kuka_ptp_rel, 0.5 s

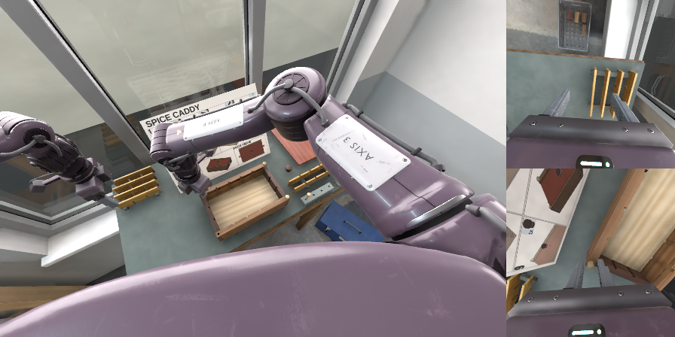R joints 90 -17 -118 67 -64 11 36, 425 136 102, -1 0 -100, -64 -77 0, 26. L joints 102 70 -120 97 -71 1 46, 442 409 149, 0 0 -100, 94 34 0, 78. Torso joints 835. Base. Camera 124 -6 711, 52 -8 -85, -15 -99 0

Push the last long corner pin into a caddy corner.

R: PTP_REL {A1 6.34, A2 6.49, A3 3.74, A4 11.07, A5 -2.32, A6 0.57, A7 3.10}
R: GRIP(29.6)
L: PTP_REL {A1 -0.16, A2 -0.04, A3 -0.06, A4 0.06, A5 0.21, A6 -0.13, A7 0.10}
SET_torso({t1 1.7})
